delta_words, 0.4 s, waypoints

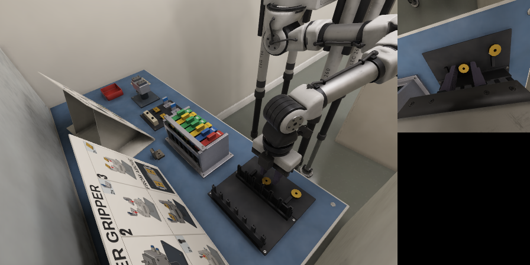R 147 495 321, 0 100 0, 59 0 -81, 32. Base. Camera 535, -8 68 73, 99 12 0

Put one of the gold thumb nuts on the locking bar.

R left 8 down 3 near 4 cw 1 B500500500
